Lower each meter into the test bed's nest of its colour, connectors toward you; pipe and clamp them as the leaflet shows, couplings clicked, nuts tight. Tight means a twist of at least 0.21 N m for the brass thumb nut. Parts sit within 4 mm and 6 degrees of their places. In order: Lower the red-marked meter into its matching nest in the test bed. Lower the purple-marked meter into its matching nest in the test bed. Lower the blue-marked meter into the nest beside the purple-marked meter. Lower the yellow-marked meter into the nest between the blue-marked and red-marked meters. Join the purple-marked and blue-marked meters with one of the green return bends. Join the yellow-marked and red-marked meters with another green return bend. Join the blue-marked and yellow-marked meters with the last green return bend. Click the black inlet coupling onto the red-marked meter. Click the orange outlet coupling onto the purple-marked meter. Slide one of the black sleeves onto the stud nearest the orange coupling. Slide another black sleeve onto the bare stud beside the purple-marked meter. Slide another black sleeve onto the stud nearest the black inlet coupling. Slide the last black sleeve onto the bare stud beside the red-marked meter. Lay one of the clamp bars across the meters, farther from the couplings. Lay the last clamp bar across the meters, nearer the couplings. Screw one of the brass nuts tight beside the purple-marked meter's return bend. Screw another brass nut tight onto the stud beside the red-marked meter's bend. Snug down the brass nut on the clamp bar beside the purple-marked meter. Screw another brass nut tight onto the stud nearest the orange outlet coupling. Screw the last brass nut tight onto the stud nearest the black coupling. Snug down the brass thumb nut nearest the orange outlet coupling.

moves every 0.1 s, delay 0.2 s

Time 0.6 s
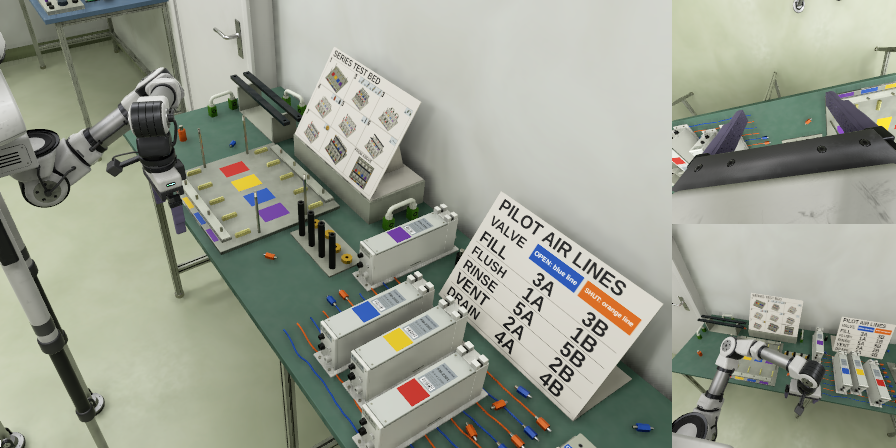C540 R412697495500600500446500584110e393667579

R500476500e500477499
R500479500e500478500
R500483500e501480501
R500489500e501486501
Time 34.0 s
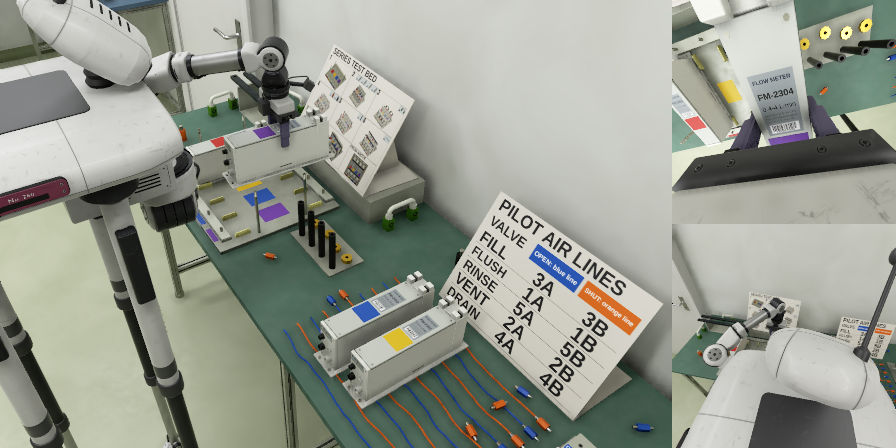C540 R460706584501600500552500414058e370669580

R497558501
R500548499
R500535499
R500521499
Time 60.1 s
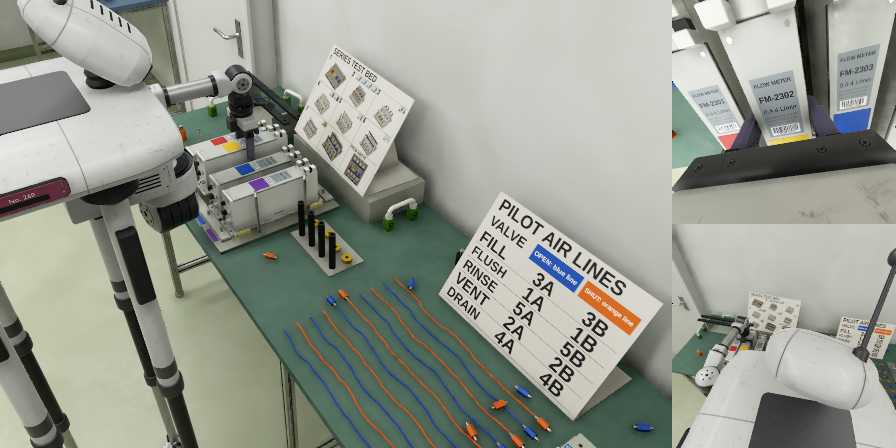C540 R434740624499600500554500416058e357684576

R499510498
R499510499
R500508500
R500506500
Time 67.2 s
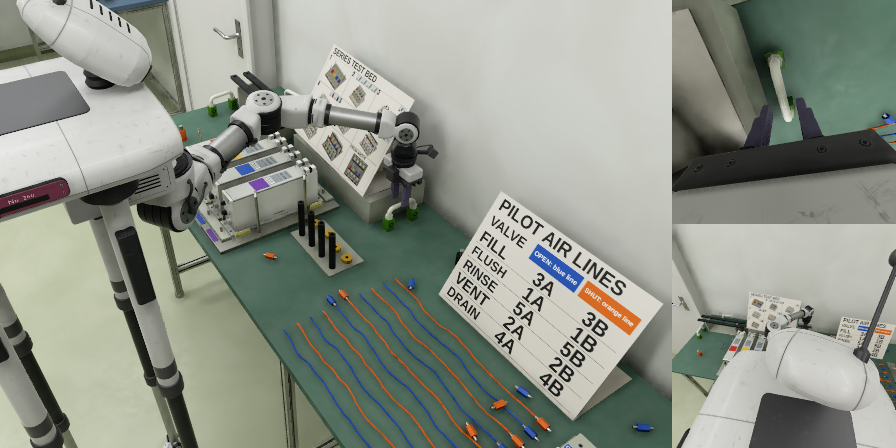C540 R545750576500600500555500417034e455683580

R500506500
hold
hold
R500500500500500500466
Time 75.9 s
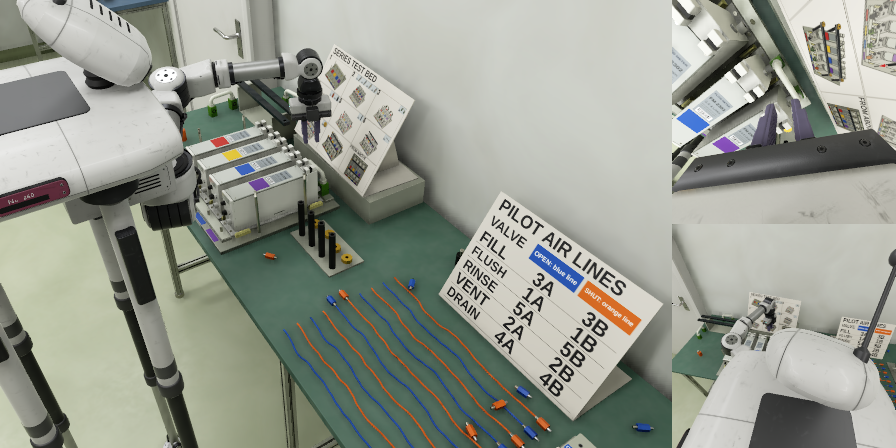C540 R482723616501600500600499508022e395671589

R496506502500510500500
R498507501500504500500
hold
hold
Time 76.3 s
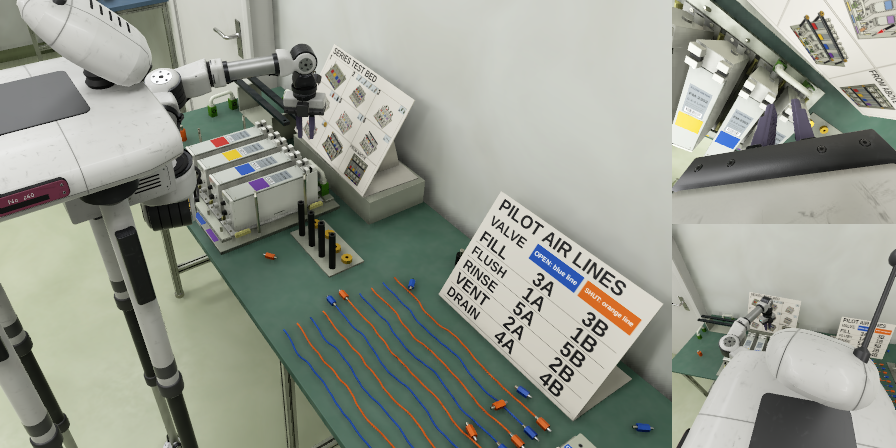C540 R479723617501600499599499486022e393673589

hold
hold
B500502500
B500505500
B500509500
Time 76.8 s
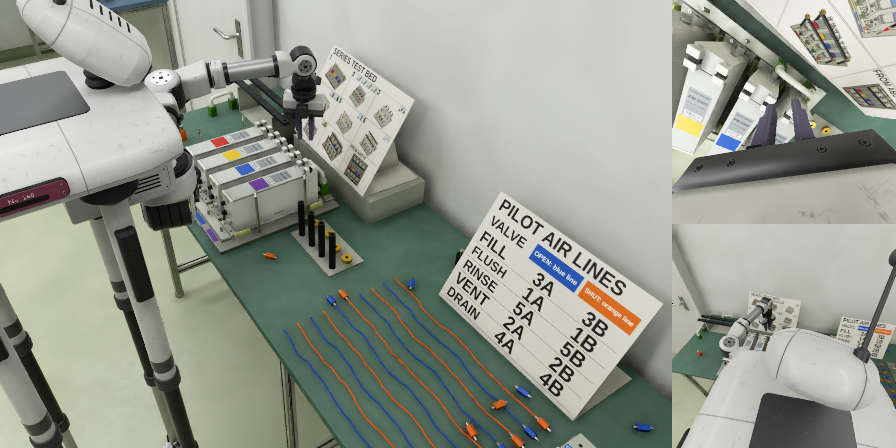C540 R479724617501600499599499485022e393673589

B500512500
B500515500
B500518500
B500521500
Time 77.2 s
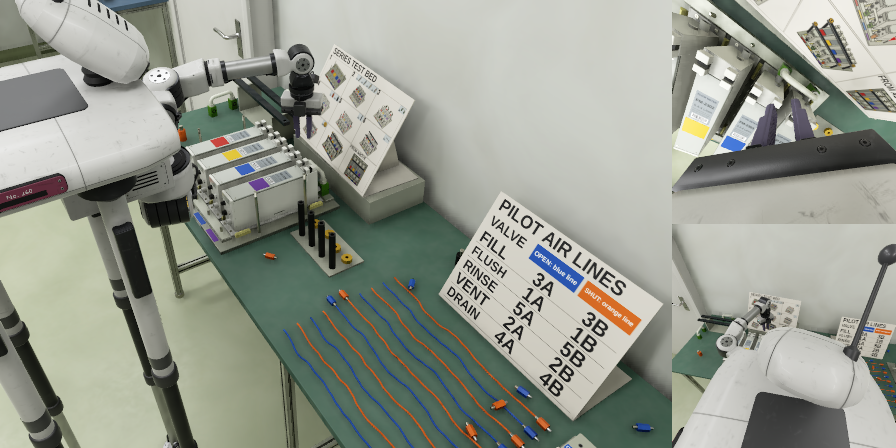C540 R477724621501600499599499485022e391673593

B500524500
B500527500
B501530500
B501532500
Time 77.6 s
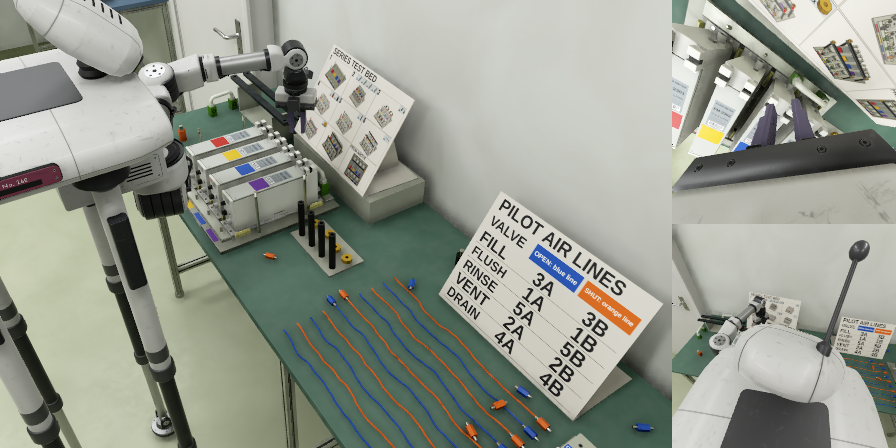C540 R472724628501600499599499485022e387673598

B500534500
B500536500
B500539500
B500541500
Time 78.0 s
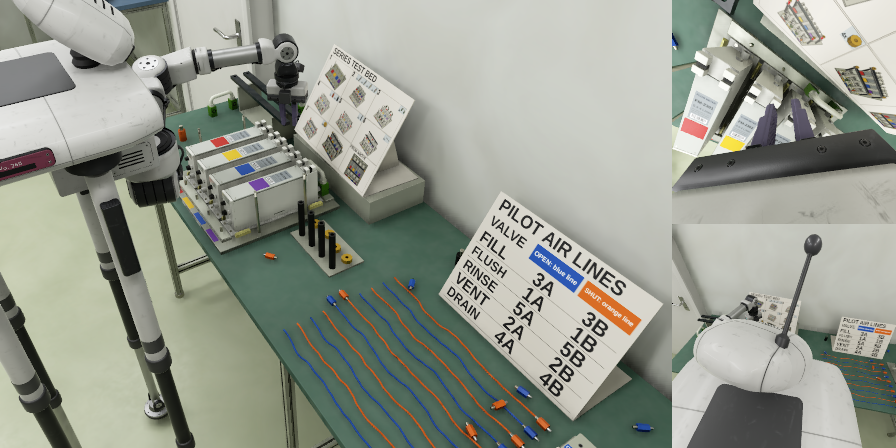C540 R465724639501600499599499485022e380673609

B500543500
B501544500
B501545500
B500546500
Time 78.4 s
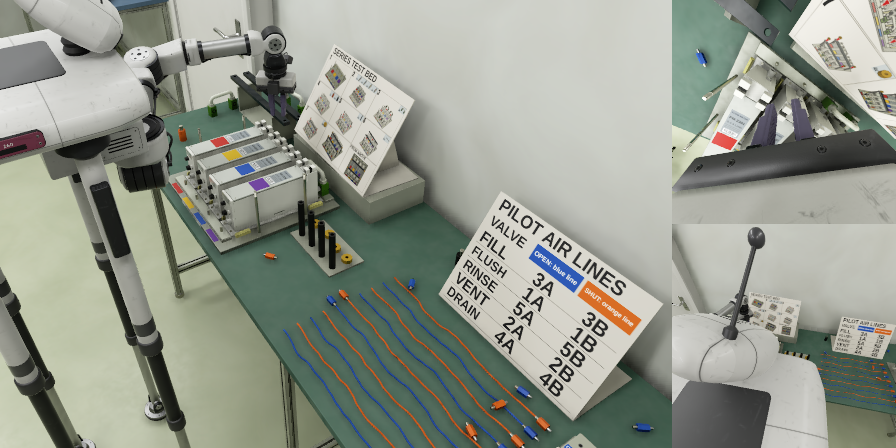C540 R456724654501600499599499485022e371673623

B500547500
B500547500
B501547500
B500548500
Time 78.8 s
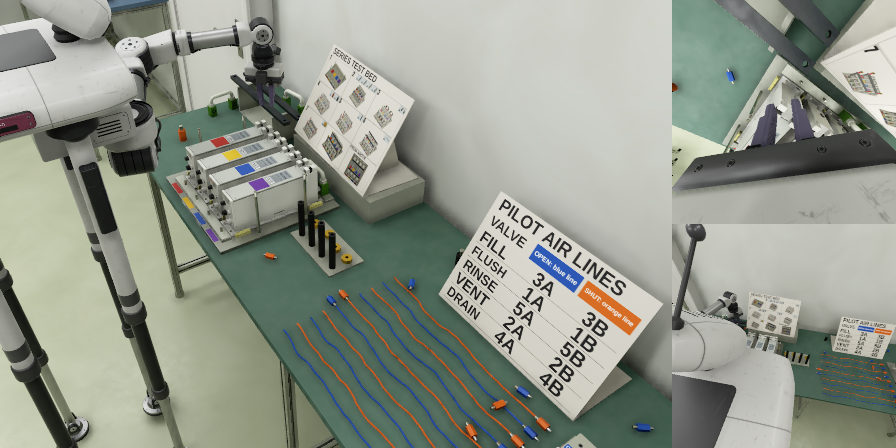C540 R445724670501600499599499485022e361673639

B500548500
B500548500
B501547500
B501546500
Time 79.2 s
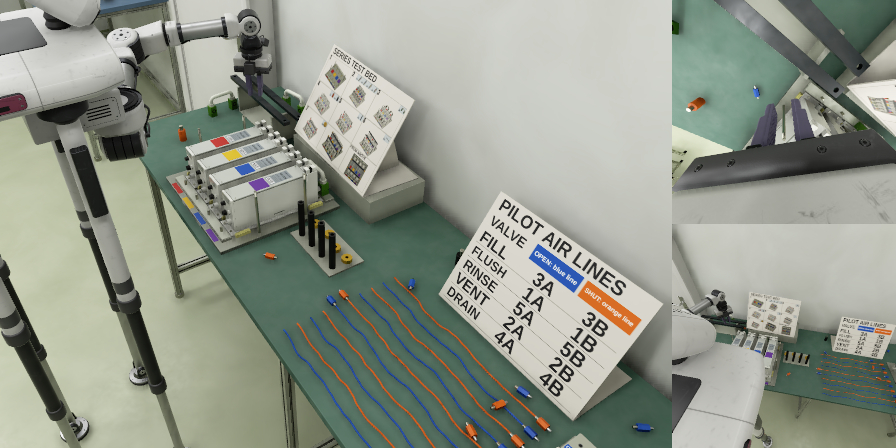C540 R433724688501600499599499485022e347673660

B500545500
B500544500
B500543500
B501541500
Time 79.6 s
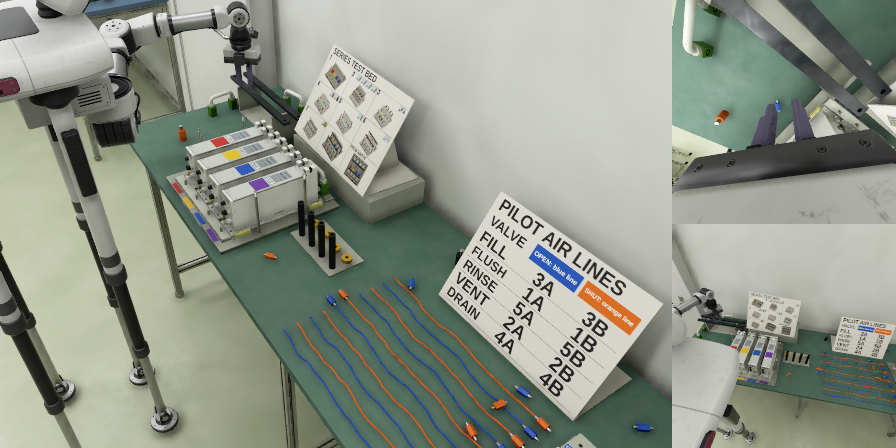C540 R424724702501600499599499485022e340673672

B500539500
B500537500
B500535500
B501532500
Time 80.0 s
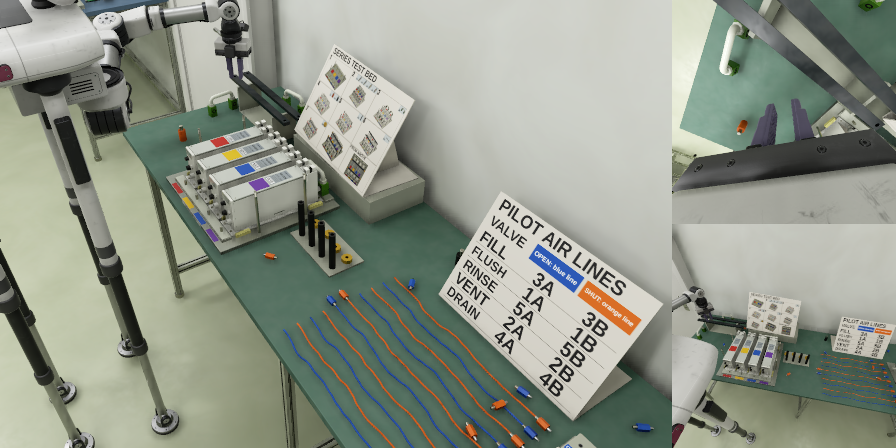C540 R415724716501600499599499485022e330673686

B500529500
B500527500
B500525499
B500522500
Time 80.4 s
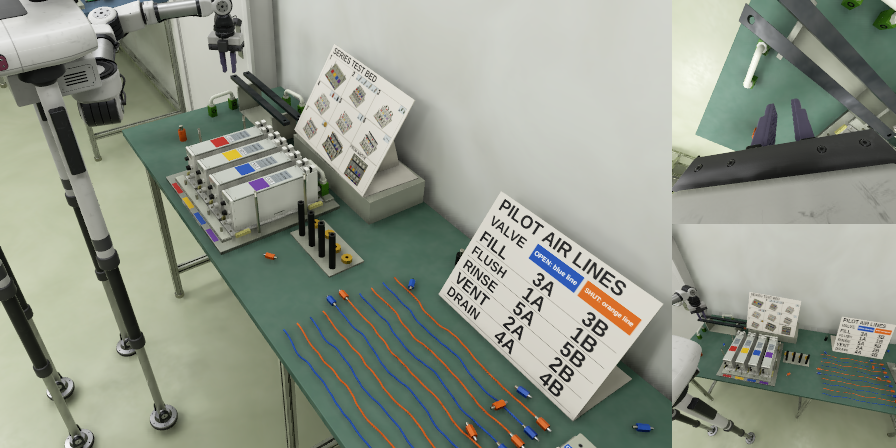C540 R408724728501600499599499485022e322673700

B500518500
B500515500
B500512500
B500509500
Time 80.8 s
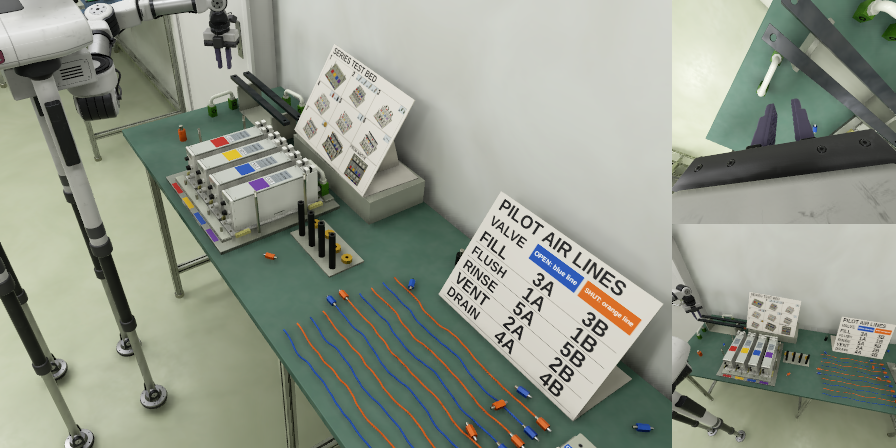C540 R404724735501600499599499485022e318673705

B500506500
hold
hold
hold
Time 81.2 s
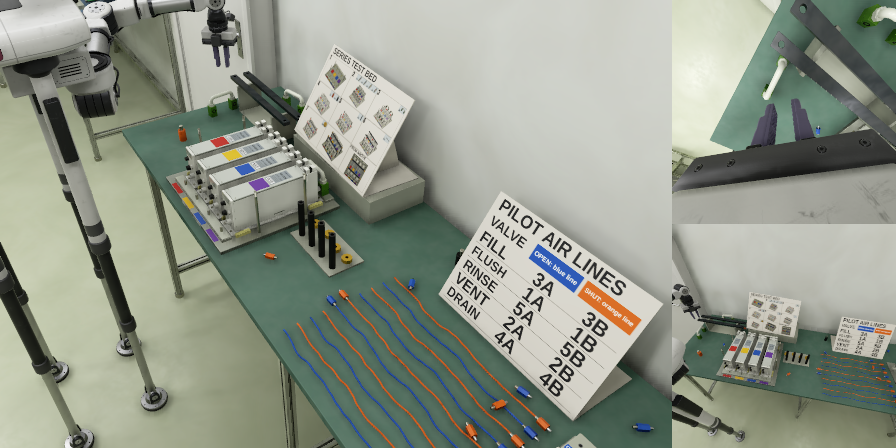C540 R402724737501600499599499485022e316673709

R499495500500504500512
R498492501500509500500
R495497502500517500500
R494507502500524500500
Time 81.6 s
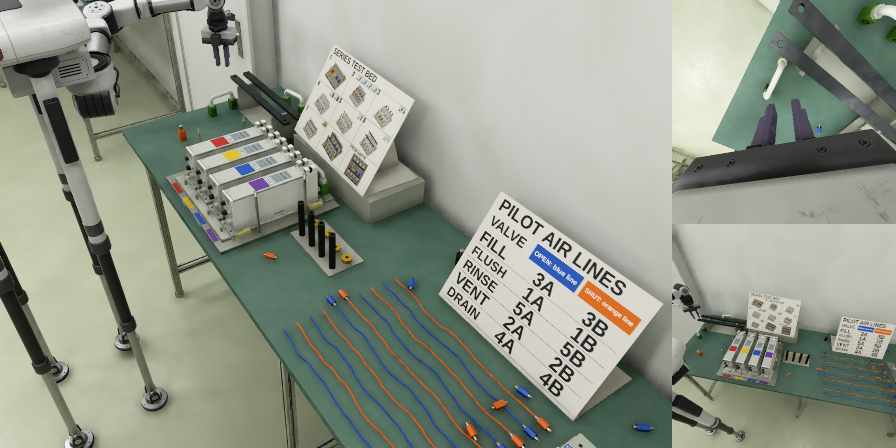C540 R402722737501600499598499482022e316673709

R492518502501530500500
R492526502501533500500
R492534502500531500500
R494538502500526500500
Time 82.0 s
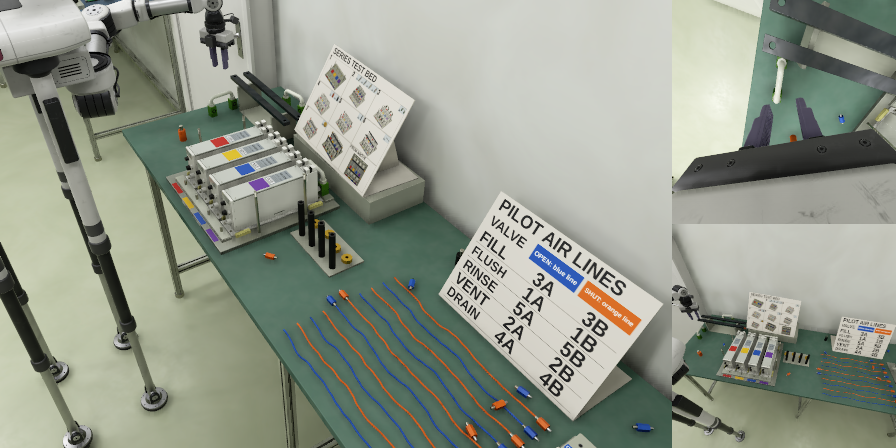C540 R399726738501600500586499448034e314675709

R496534501500517500500
R498527500500508500500
R499518500500503500500
R500512500
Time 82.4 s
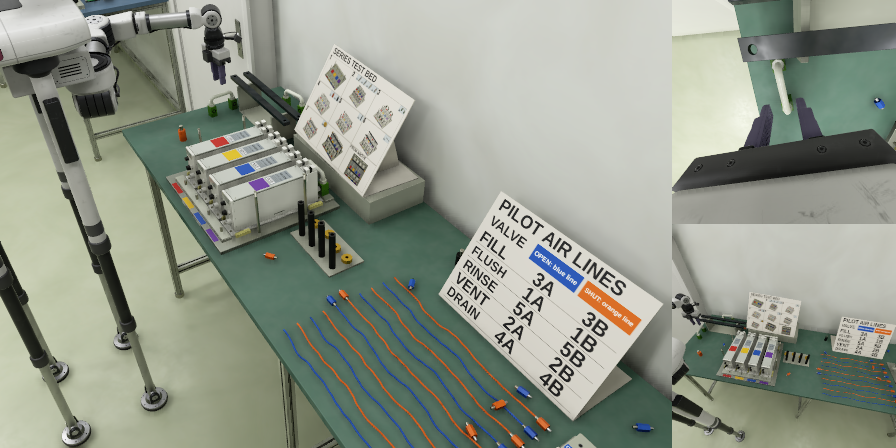C540 R397741739500600500565500424034e311684710

R500506500
hold
hold
hold
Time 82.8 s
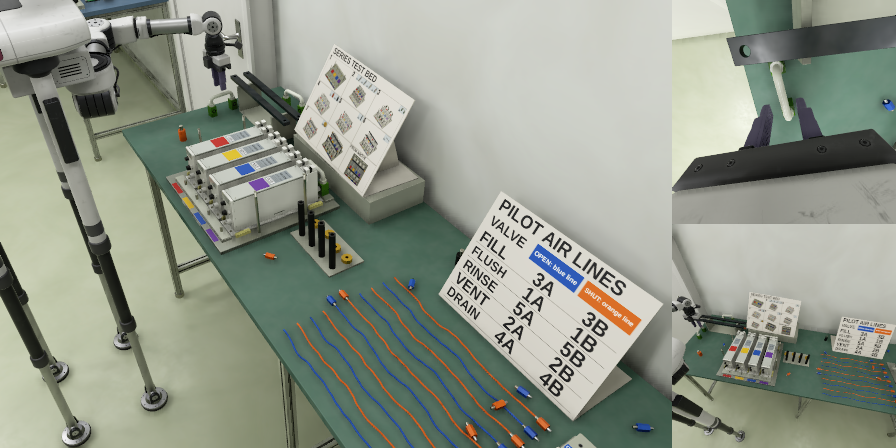C540 R397745739500600500564500423034e311686710

R499507501
R499515501
R499520501
R500519500
R500515500
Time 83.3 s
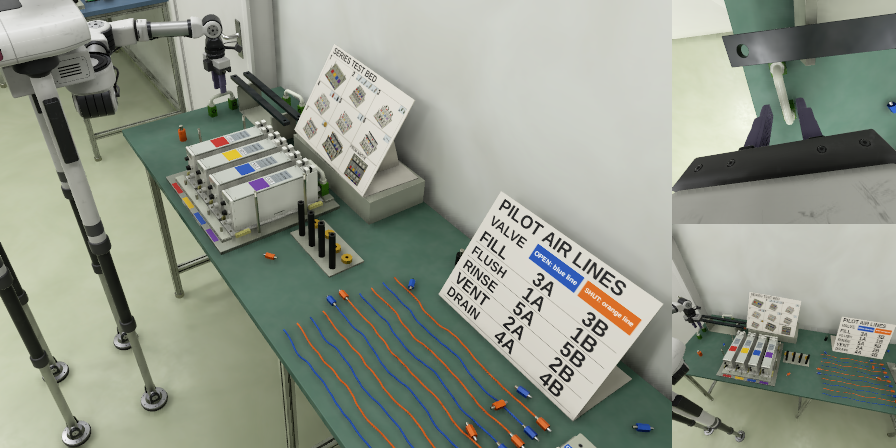C540 R396749739500600500564500423034e310688710

R500511500
R500506500
hold
hold
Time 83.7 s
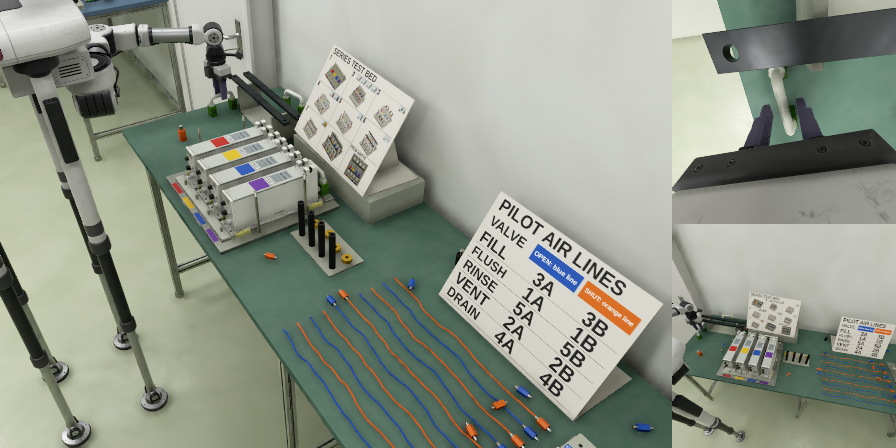C540 R396755739500600500564500423034e310691710

R500500500
R500500500500500500466
hold
hold
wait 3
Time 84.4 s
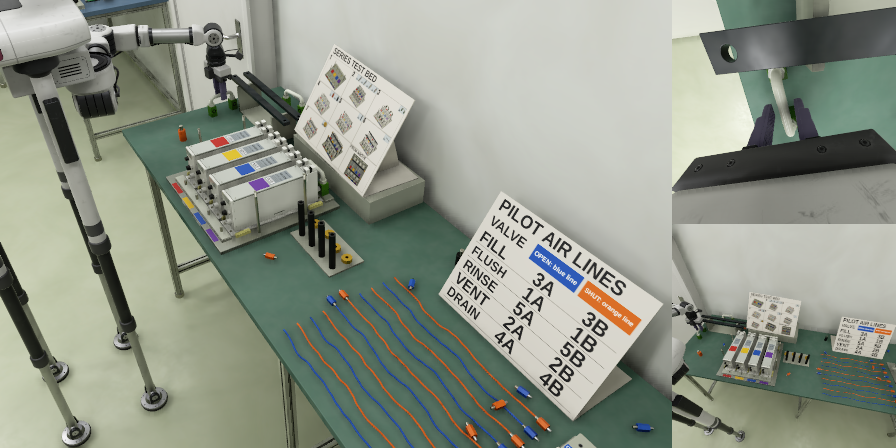C540 R396755739500600500564500423021e310691710

R500499500
R498494499
R497488498
R497482498
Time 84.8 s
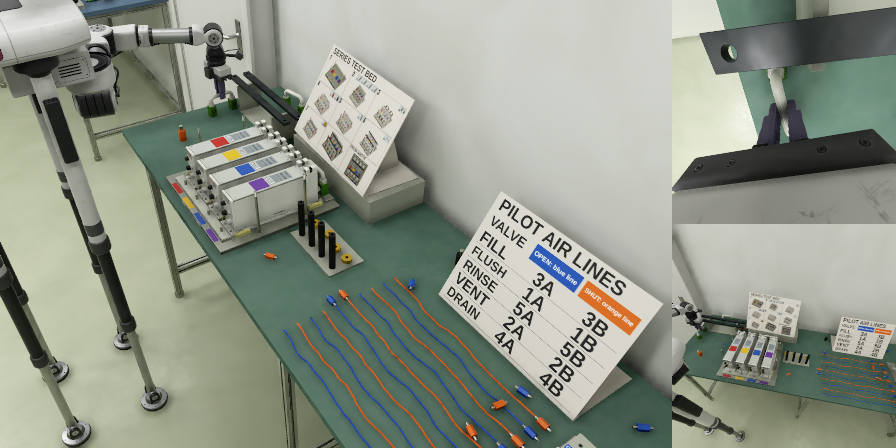C540 R396755739500600500564500423012e310691710

R498479498500500501500
R499473499
R500468499
R500465500
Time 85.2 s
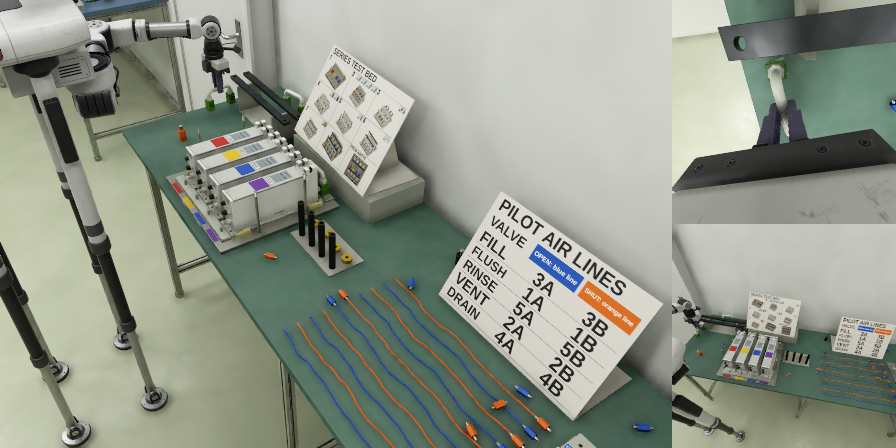C540 R395746738500600500564500423012e309686710

R500465500e500487498
R500467500
R500468500
R502469498500498500500
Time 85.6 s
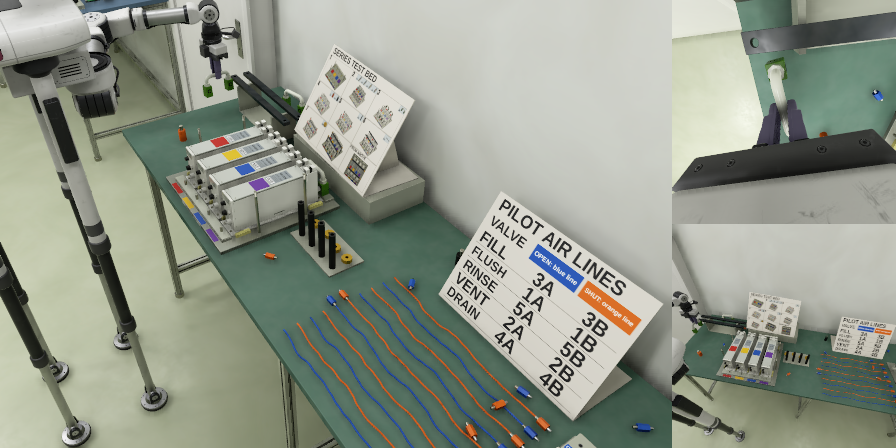C540 R395733738500600500564500423012e310681709

R505471493500496500500
R514477482500491500500
R524483470500486500500
R533489458500481500500
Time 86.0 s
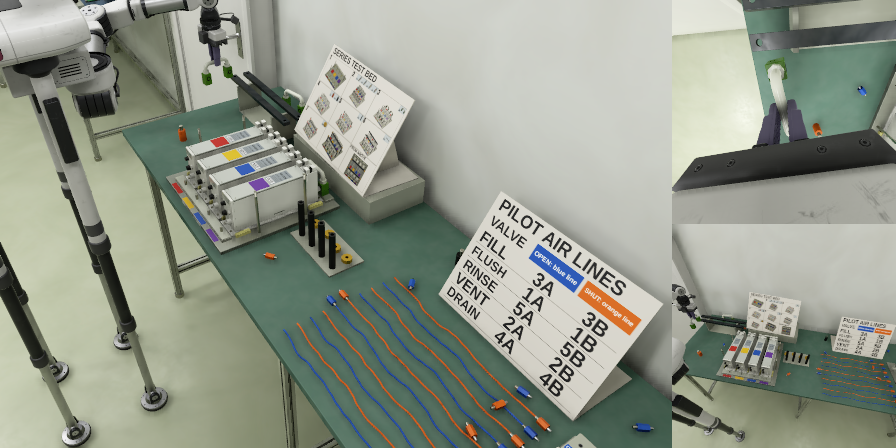C540 R397721736500600500567500426012e311675708

R537492452500477500500
R539494449500476500500
R540495449500476500500
R540495449500475500500
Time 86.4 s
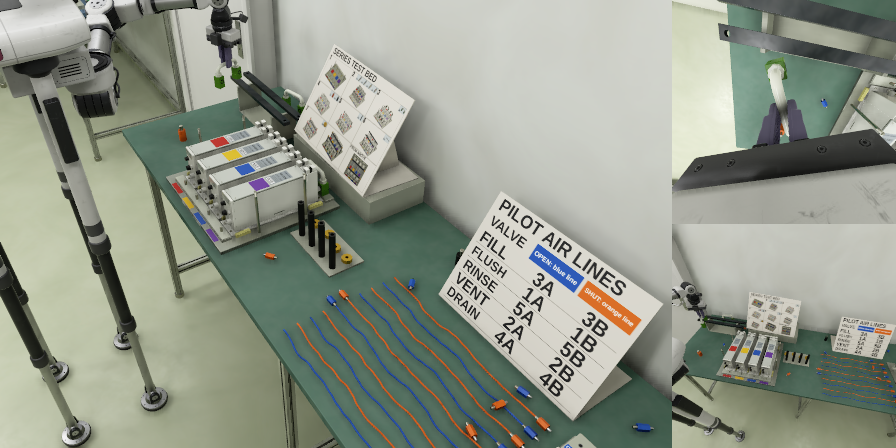C540 R410716719500600500585500448012e319669708

R540495449500475499500e539489497
R539494449500475499500e543501499
R539494449500476499500e546500496
R540495449499476500500e547493490
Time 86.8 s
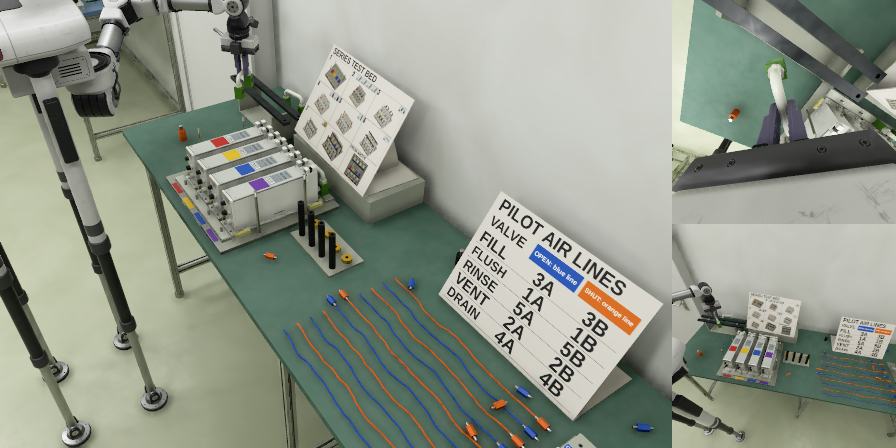C540 R426714698500600500598500480012e335663707

R540495449500475500500e550500489
R540496449500475500500e551503487
R539500449500475500500e549500483
R537507453500477499500e545495479
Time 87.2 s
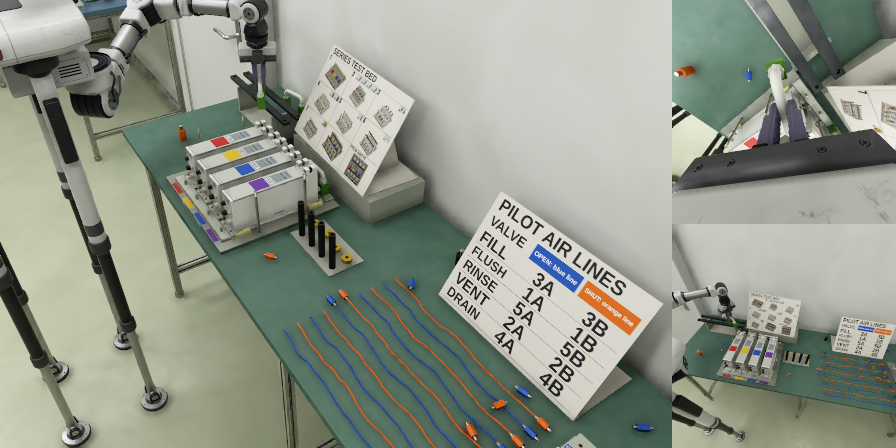C540 R443712676499600500599501515012e354662704

R533515457500479499500e540499480
R527525466500483499500
R520535474500487500500
R512544484500492500500
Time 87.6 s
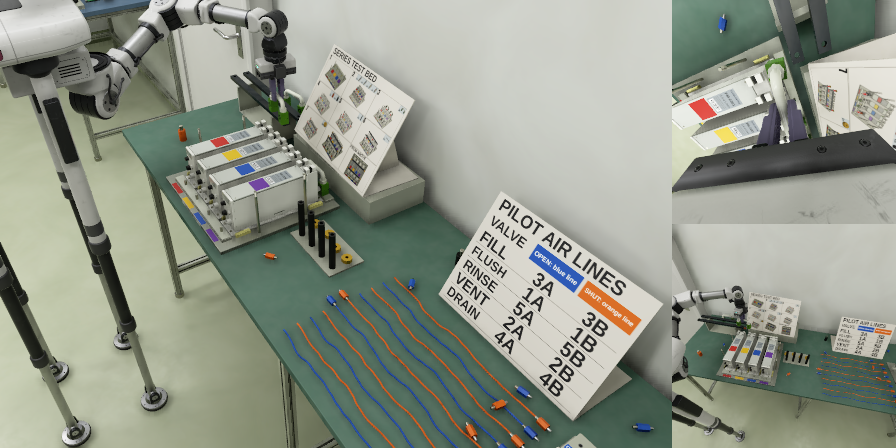C540 R457716657500600500589500545012e373662696

R506548492500496499500
R502543497
R501534499
R500522500
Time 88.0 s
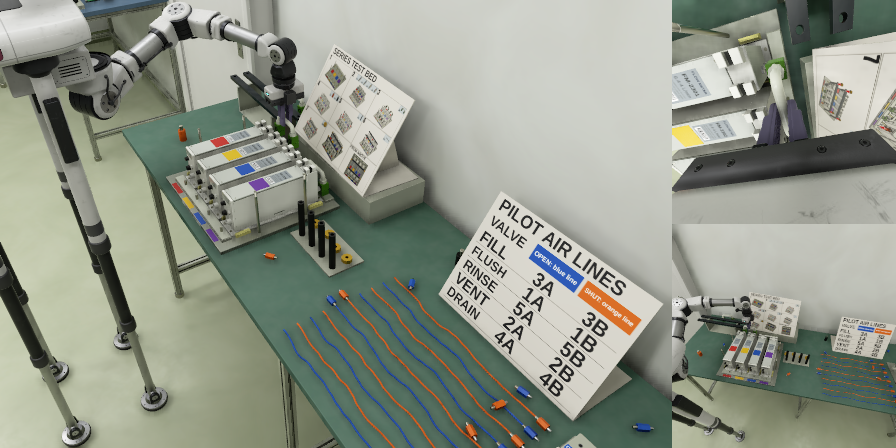C540 R462734652500600500584500554012e382668694

R499514500
R500506500
R500502500
hold
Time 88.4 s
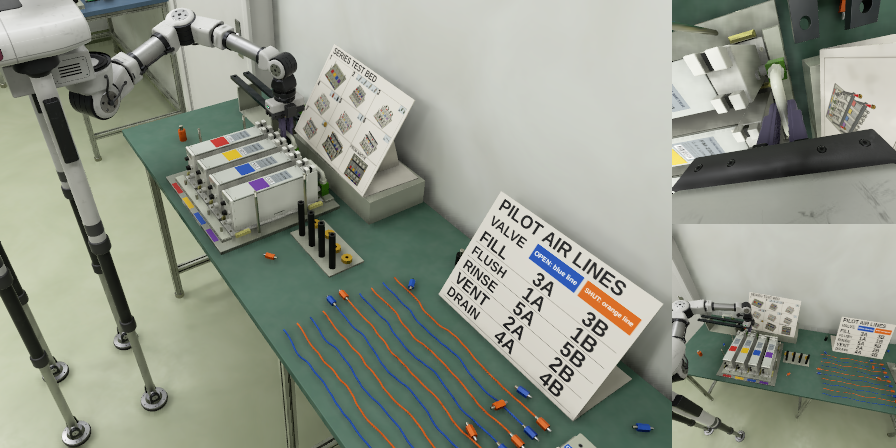C540 R462743651500600500584500554012e383673695

hold
R500501500
R500503500500500501500
R499506500
R499506500499500501500
R500506500
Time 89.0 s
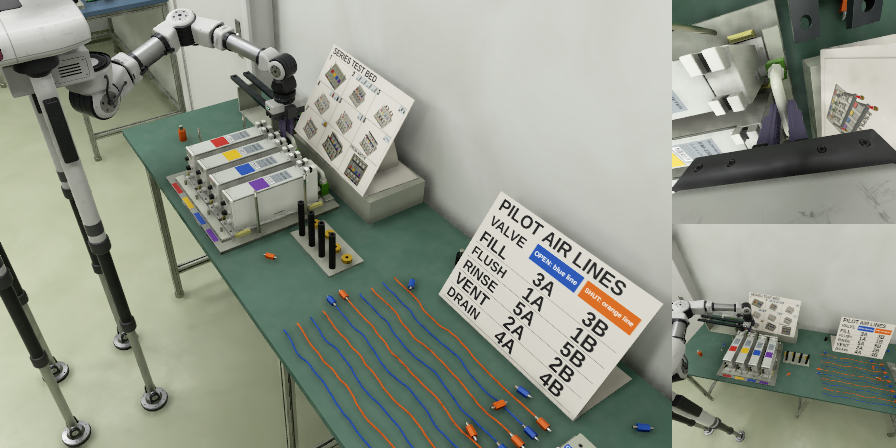C540 R462744651500600500584500554012e383673695

R500506500
R500506500
R500505500
R500505500
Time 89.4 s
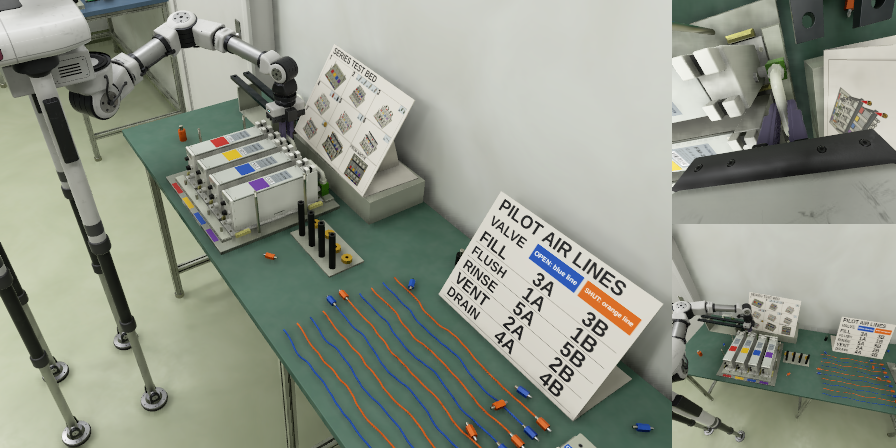C540 R462747651499600499584501554012e384675695

R500506500
R500506500
R500506500
R500505500
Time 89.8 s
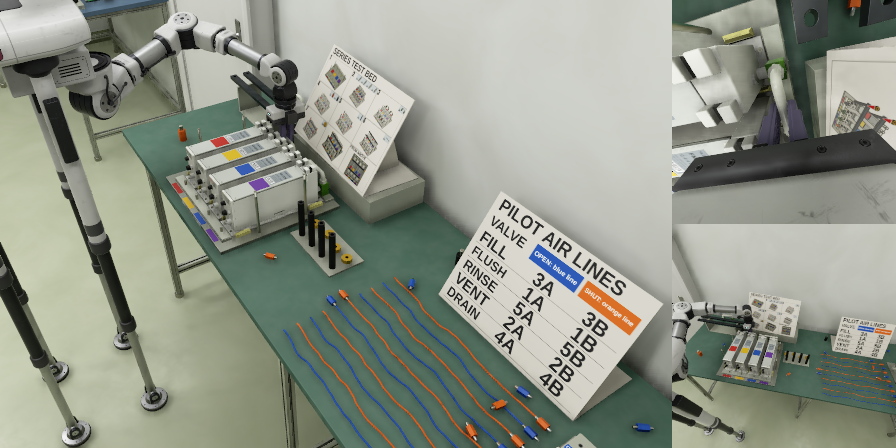C540 R462749651499600499584501554012e384676695

hold
hold
R501501500500500500500
hold
hold
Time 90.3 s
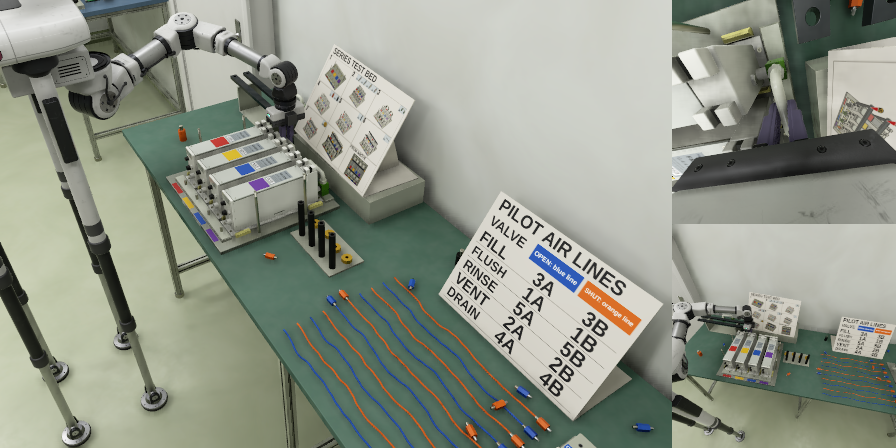C540 R462750651499600500584501554012e384676695

hold
R500500500
hold
hold
hold
hold
R500500500500500500510
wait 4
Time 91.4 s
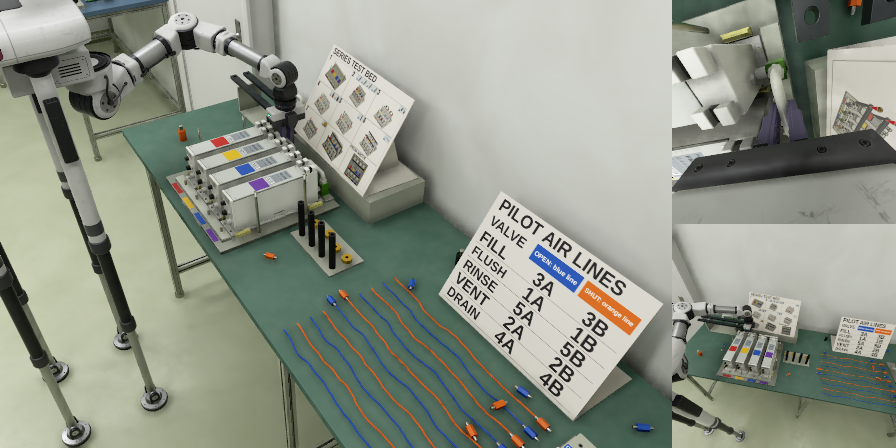C540 R462750651499600500584501554012e384676695

hold
R500495500
R499486501500500501500
R499472501
R500459501
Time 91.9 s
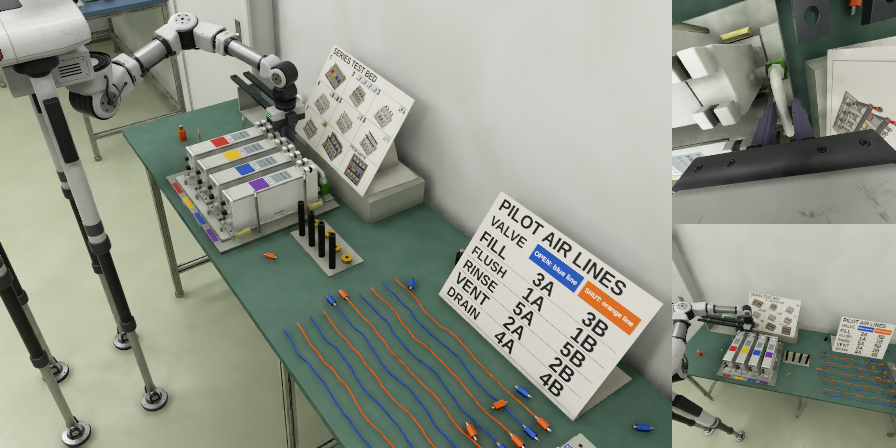C540 R462749651499600500584501554022e384676695

R500457505500505500500
R500466514500513499500
R500481525501523499500
R500492536501532499500
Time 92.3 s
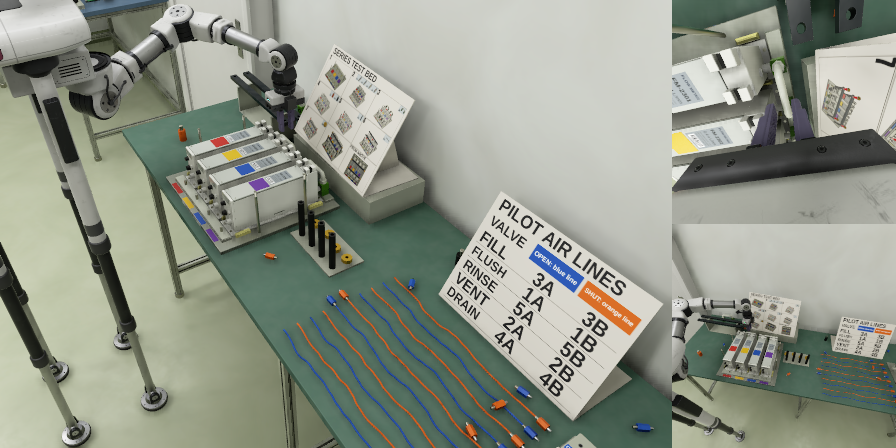C540 R462735652499600500586501552022e382669694

R499499542501538500500
R499502546502541500500
R499502547502543499500
R499502546502543499500
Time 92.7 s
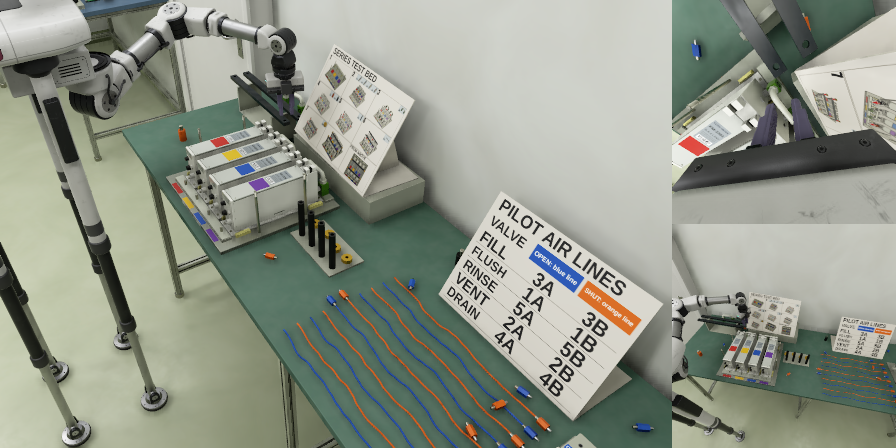C540 R462729665500600501599500513022e377670698

R499501547503543499500
R500502546503543500500
R500502546503542500500
R500502547504542500500
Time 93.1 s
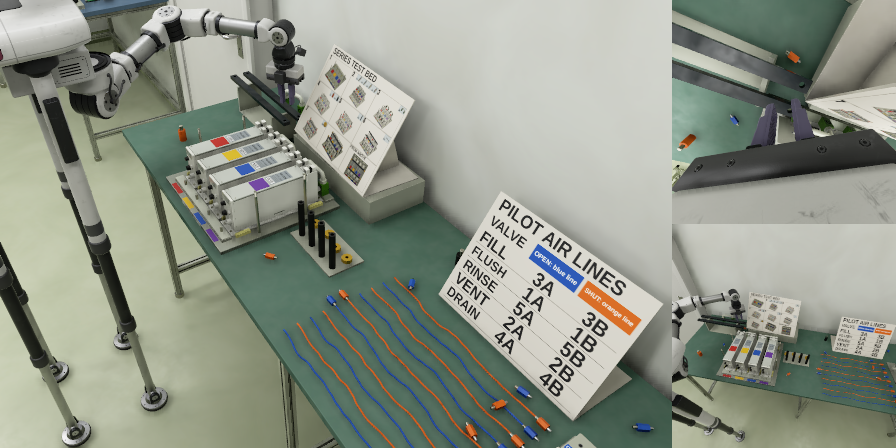C540 R461730685503600503589499454022e371674702

R499501547504543500500
R499502546504543501500
R499502546504542501500
R500502546505542501500
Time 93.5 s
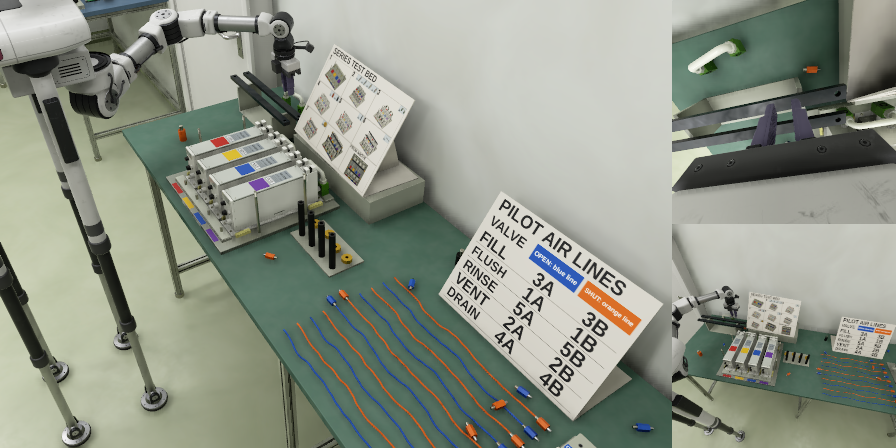C540 R461731706505600505540503408022e367678705

R499502546505543502500
R499503546505543502500
R499507545505541502500
R500514543505539502500
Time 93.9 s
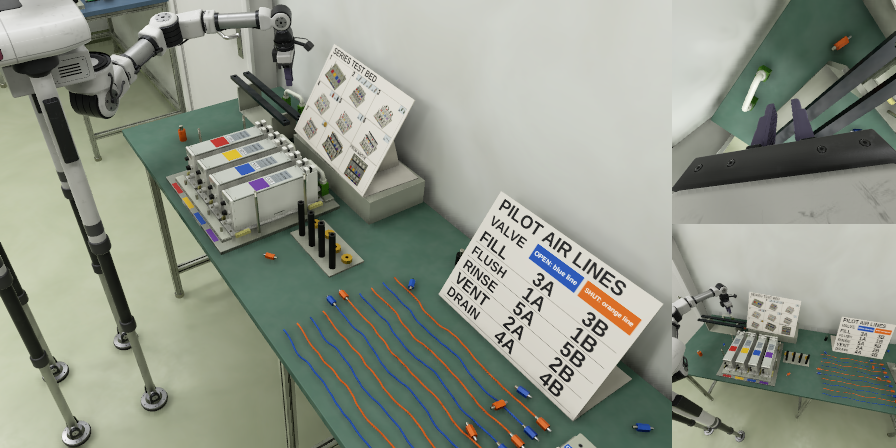C540 R461732723507599507489508401022e367680705

R500522535504532502500
R500526523503522501500
R500524512502512500500
R500517505501505500500
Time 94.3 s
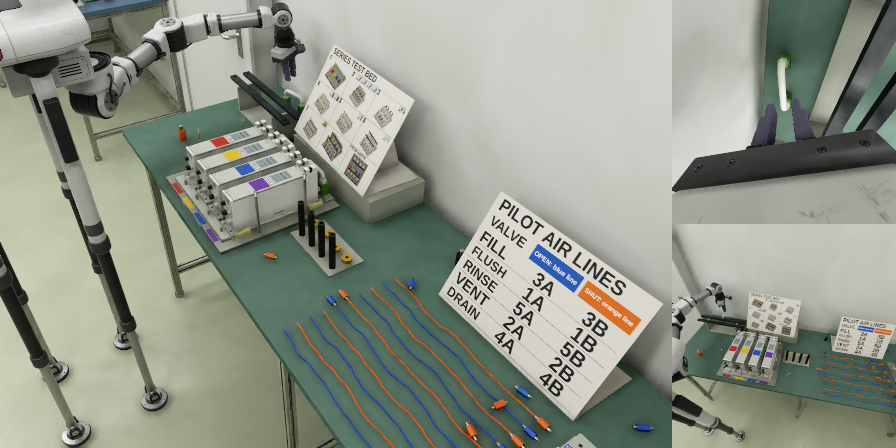C540 R461737740509599509440512421022e370684704

R499510502501502500500
R500505500
hold
hold
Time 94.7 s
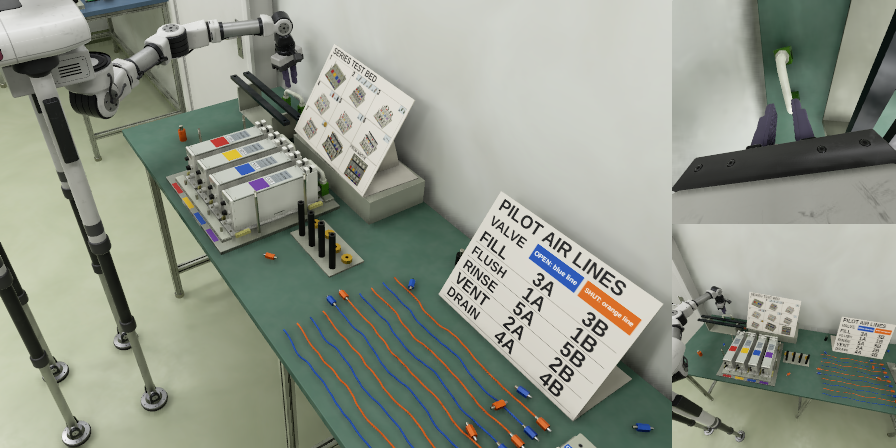C540 R461745743510599510431514429022e371688705

hold
R501507499500500500512
R501514498
R500519498
R500519500
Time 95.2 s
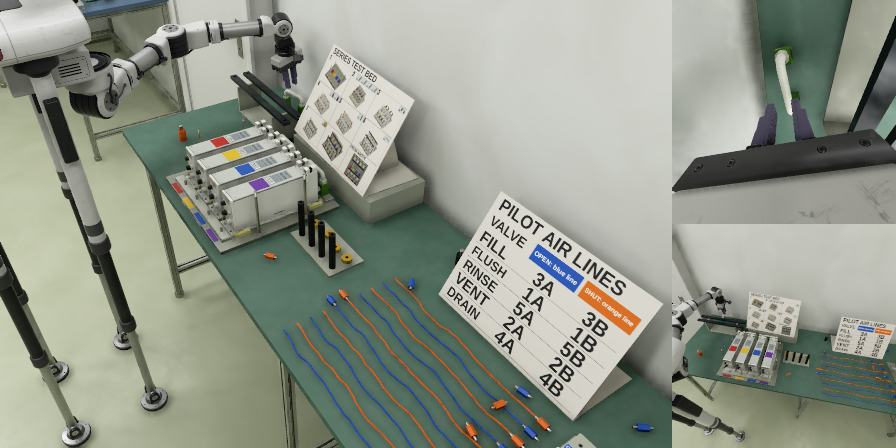C540 R461746743510599510431514429022e371689705

R500516500
R500512500
hold
R499503500
